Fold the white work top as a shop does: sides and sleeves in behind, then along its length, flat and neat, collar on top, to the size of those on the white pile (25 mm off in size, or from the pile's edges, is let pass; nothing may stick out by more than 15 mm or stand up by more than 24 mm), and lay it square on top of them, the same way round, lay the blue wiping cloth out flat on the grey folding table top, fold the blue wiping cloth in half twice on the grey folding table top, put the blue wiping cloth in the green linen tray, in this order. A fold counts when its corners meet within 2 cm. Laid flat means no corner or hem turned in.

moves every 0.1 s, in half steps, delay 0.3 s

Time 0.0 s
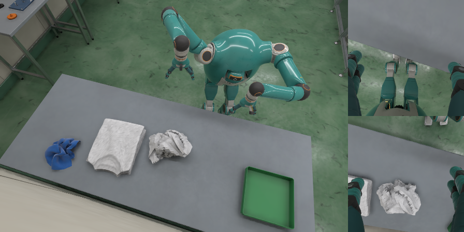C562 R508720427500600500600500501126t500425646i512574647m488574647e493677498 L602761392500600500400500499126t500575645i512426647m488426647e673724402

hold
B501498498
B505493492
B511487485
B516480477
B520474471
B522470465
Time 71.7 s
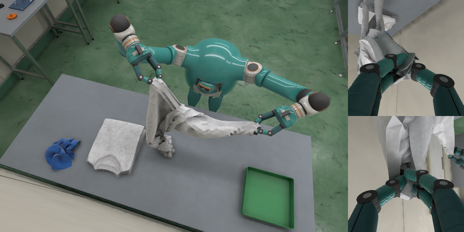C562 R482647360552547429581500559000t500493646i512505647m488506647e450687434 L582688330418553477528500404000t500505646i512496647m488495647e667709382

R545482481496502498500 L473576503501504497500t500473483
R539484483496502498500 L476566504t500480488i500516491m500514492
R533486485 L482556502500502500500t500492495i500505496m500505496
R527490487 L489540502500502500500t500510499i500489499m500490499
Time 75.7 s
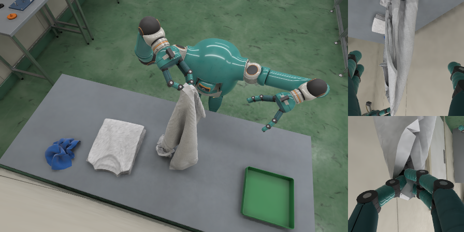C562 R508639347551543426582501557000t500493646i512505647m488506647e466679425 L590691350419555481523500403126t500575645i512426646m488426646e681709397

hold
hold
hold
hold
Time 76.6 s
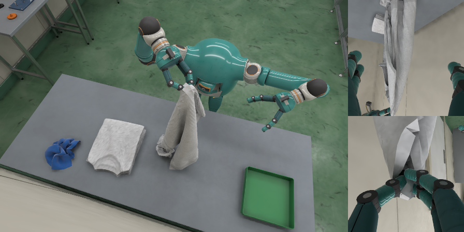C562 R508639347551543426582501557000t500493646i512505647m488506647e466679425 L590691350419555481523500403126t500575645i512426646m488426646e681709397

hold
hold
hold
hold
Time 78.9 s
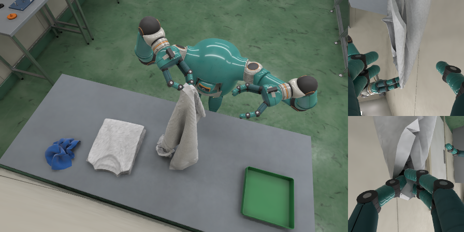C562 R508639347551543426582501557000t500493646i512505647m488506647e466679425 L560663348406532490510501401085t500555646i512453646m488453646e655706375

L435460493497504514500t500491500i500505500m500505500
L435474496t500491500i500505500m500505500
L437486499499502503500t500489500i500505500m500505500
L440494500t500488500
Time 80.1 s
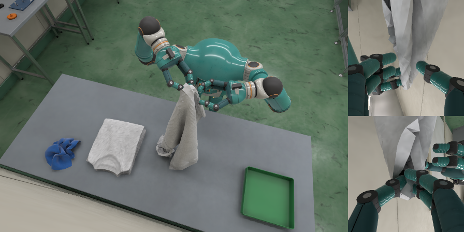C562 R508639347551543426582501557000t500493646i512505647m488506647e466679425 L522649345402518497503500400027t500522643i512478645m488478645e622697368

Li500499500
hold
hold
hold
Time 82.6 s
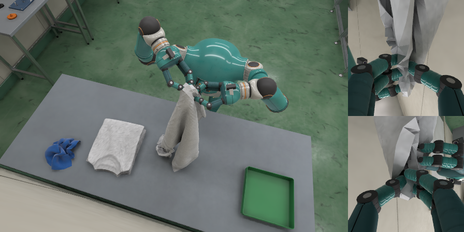C562 R508639347551543426582501557000t500493646i512505647m488506647e466679425 L518650345402518497503500400000t500508641i512490644m488491644e619697368

Lm500515493
Lt500482490i500518492
Lm500516492
hold
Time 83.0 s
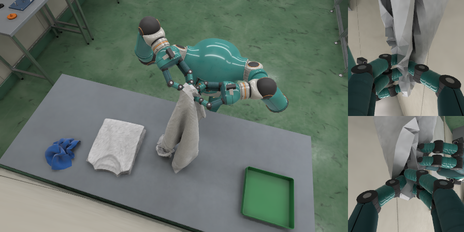C562 R508639347551543426582501557000t500493646i512505647m488506647e466679425 L518650345402518497503500400000t500507642i512490645m488491645e619697368

Lt500481490
hold
hold
hold
Lt500481489
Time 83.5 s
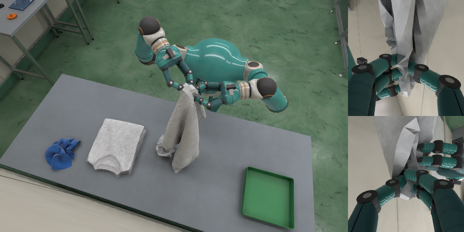C562 R508639347551543426582501557000t500493646i512505647m488506647e466679425 L518650345402518497503500400000t500507642i512490645m488491645e619697368

hold
hold
hold
hold
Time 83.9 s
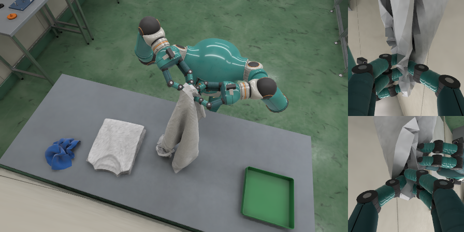C562 R508639347551543426582501557000t500493646i512505647m488506647e466679425 L518650345402518497503500400000t500507642i512490645m488491645e619697368

hold
hold
hold
hold
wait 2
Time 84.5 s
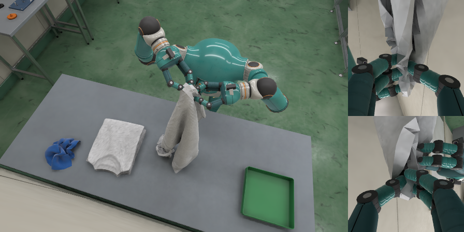C562 R508639347551543426582501557000t500493646i512505647m488506647e466679425 L518650345402518497503500400000t500507642i512490645m488491645e619697368

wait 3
Rt500522487i500484491m500483491
Rt500507495i500496496m500495496
Rt500494499i500506499m500505499
Rt500492500i500507500m500507499
Rt500492501i500508501m500507500
Rt500494500m500505500
Rt500498500i500501500m500501500
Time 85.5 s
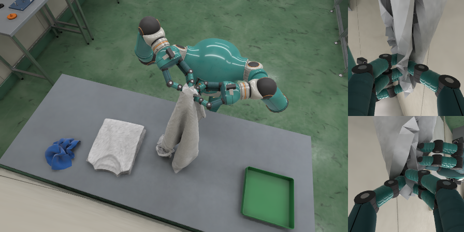C562 R508639347551543426582501557001t500491645i512508646m488509647e466679425 L518650345402518497503500400000t500507642i512490645m488491645e619697368

Rt500497500i500503500m500503500
R496498505t500491500i500510500m500509500
R493496512t500497500i500504500m500503500
R485488524t500491500i500509500m500509500
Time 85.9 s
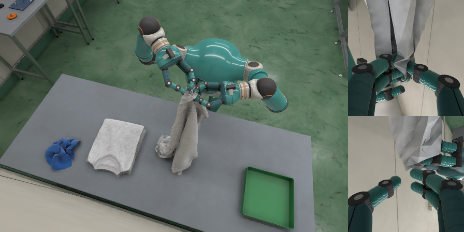C562 R508639347551543426582501557013t500484645i512514647m488514647e466679425 L518650345402518497503500400000t500506642i512490645m488491645e619697368

R476480536t500497500i500503500m500503500
R465480548t500493500i500507500m500507500 L502496499
R461488553t500498500i500503500m500503500 L503492498500498500500
R455508552504498502500t500492500i500509500m500509500 L505486497499494498500
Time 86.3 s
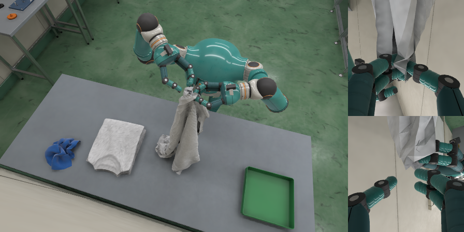C562 R506637351551543426582501557029t500476646i512522647m488522647e465678427 L518650345402518497503500400000t500506642i512490645m488491645e619697368

R455530547507496503500t500497500i500503500m500503500 L510480493499488496500
R455552540508494504500t500490500i500510500m500510500 L513472491501484494500
R454564536506494506500t500497500i500503500m500503500 L515470490503484493500
R456570535506494506500t500491500i500510500m500510500 L515468490501484494500
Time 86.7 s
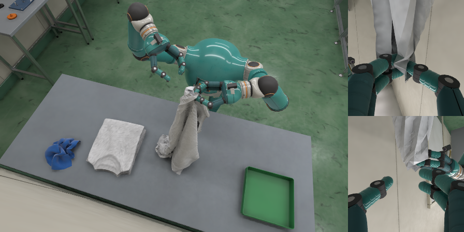C562 R497637361552544427582500558042t500470646i512529647m488529647e459679432 L519648344402519494506500400000t500506642i512490645m488491645e619695369

R456572535508494504500t500498500i500503500m500503500 L515468490501484494500
R457572534508494504500t500490500i500510500m500510500 L518466490501484494500
R457572534508494504500t500497500i500503500m500503500 L516466492500484493500
R460572530508494504500t500490500i500510500m500510500 L515468490500484493500
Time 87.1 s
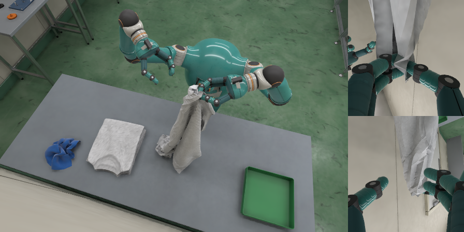C562 R487651369553549431579501561057t500462646i512537647m488536647e447689438 L523642342404524483518501402000t500506642i512490645m488491645e619688372

R465576526506494506500t500497500i500503500m500503500 L513470491501486494500
R470580520t500490500i500510500m500511500 L512472489
R477584516t500496500i500504500m500504500 L510474491
R481586508t500489500i500511500m500511500 L509478492500498500500
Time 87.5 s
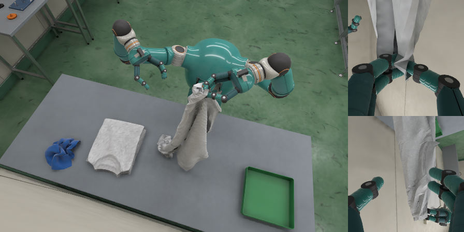C562 R478666376554554435577500564073t500454646i512544647m488544647e436699446 L526635339408529472529500404000t500506642i512490645m488491645e617680377

R483588504t500497499i500503499m500503499 L510480493
R486588505t500493499i500508499m500508499 L510480493
R487590506t500498500i500502500m500502500 L507478493
R484590506t500494500i500506500m500506500 L507476493e467474534
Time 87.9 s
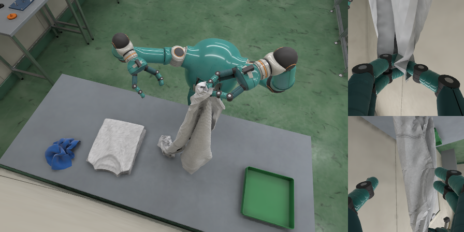C562 R473685379553555436576501564090t500446646i512553647m488553647e428710459 L528630337409529470532500405000t500506642i512490645m488491645e614676381

R484588506t500499500i500501500m500501500e507484578 L506480494
R488574503t500496500i500504500m500504500 L507484496
R492550503 L506484498
R496532501m500502500 L504496495
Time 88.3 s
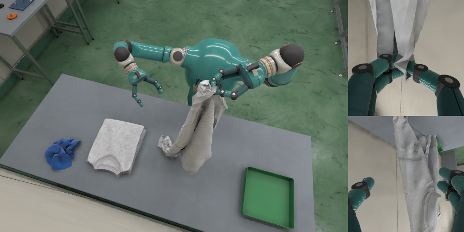C562 R470704380554555436576500565100t500441646i512558647m488558647e426714476 L530626335409529470532500405000t500506642i512490645m488491645e609671386

hold
hold
hold
hold
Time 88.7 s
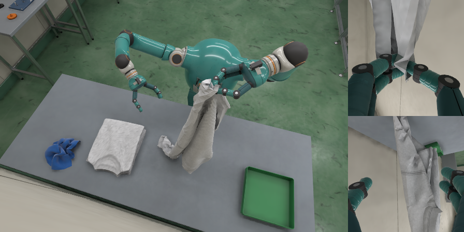C562 R469714380554555436576501565106t500438646i512561647m488561647e429706487 L531624335409529470532500405000t500506642i512490645m488491645e605668390

hold
R501500502 L503498501
hold
hold
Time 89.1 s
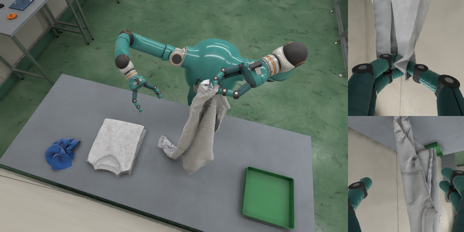C562 R469714380554555436576501565106t500438646i512561647m488560647e429706487 L531624335409529470532500405000t500506642i512491645m488491645e605668390

hold
hold
hold
hold
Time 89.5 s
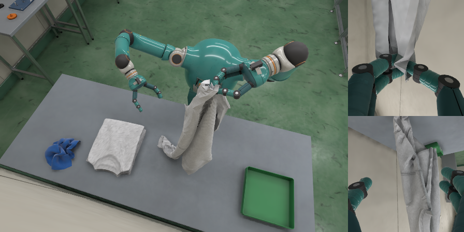C562 R469714380554555436576500565106t500438646i512561647m488560647e429706488 L531624335409529470532500405000t500506642i512491645m488491645e605668390

R501500502
hold
hold
hold
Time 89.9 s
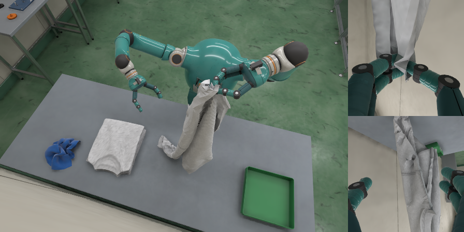C562 R469714380554555436576500565106t500438646i512561647m488560647e429706488 L531624335409529470532500405000t500506642i512491645m488491645e605668390

hold
hold
hold
hold
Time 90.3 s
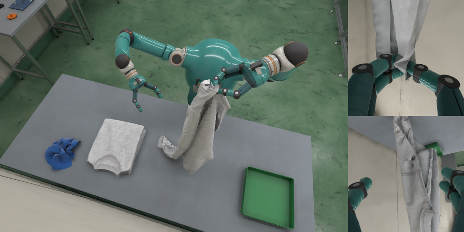C562 R469714380554555436576500565106t500438646i512561647m488560647e429705488 L531624335409529470532500405000t500506642i512491645m488491645e605668390

hold
hold
hold
hold
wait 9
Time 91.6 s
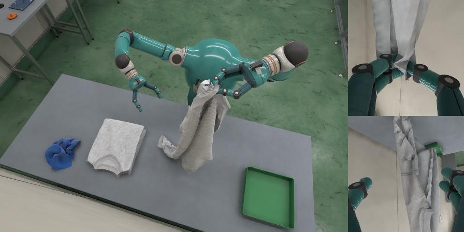C562 R469714380554555436576500565106t500438646i512561647m488560647e429705488 L531624335409529470532500405000t500506642i512491645m488491645e605668390

hold
hold
hold
hold
hold
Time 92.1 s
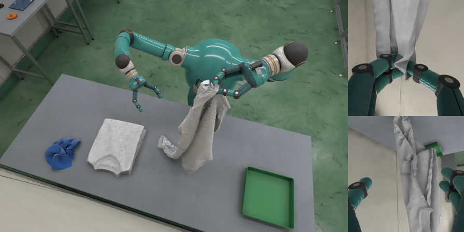C562 R469714380554555436576500565106t500438646i512561647m488560647e429705488 L531624335409529470532500405000t500506642i512491645m488491645e605668390

hold
R512504489499500498500t500503500
R528508477497500495500t500509501i500495501m500495501
R546512461494500494500t500505500i500497500m500497500
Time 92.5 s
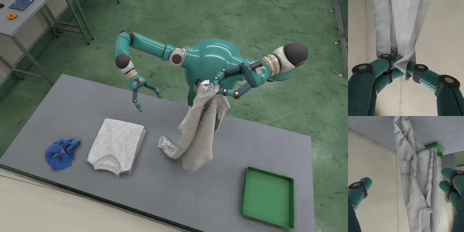C562 R469714380554555436576500565106t500438646i512561647m488560647e429705488 L531624335409529470532500405000t500506642i512491645m488491645e605668390

R560514453491500494500t500507500i500490500m500490500
R568514447490500492500t500507499i500490499m500490499
R567516445489500491500t500507500i500489500m500489500
R565516446489500491500t500506500i500489500m500489500
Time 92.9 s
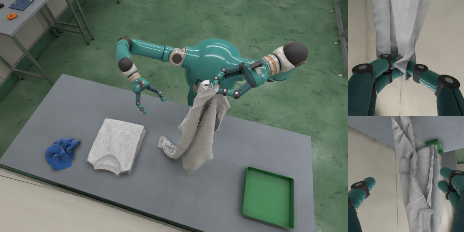C562 R474715376555552435576500565097t500444646i512558647m488558647e426715480 L531624335409529470532500405000t500506642i512491645m488491645e605668390

R560516450490500492500t500505500i500488500m500488500
R555514456491500494500t500506500i500488500m500488500
R548514460494500494500t500507500i500495500m500495500
R539516464t500508500i500495500m500495500
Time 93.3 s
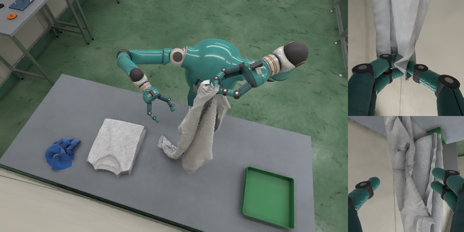C562 R489719364558544432576500565077t500451646i512546647m488545647e425724465 L531624335409529470532500405000t500506642i512491645m488491645e605668390

R531516467t500511500i500495500m500496500
R526516470t500505499i500493499m500493499
R523516473t500502500i500497500m500497500
R517512479t500504500i500498500m500497500
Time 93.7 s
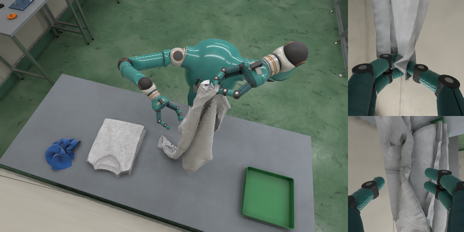C562 R499722355560539430576500565059t500459646i512536647m488535647e427729453 L531624335409529470532500405000t500506642i512491645m488491645e605668390

R512508485t500511498i500493499m500494499
R507504493t500502500i500499500m500499500
Ri500502500m500502500
hold
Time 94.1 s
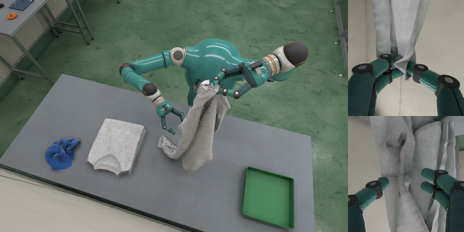C562 R505725349560539430576500565048t500466645i512531647m488530647e429731446 L531624335409529470532500405000t500506642i512491645m488491645e605668390

hold
hold
hold
R497500499
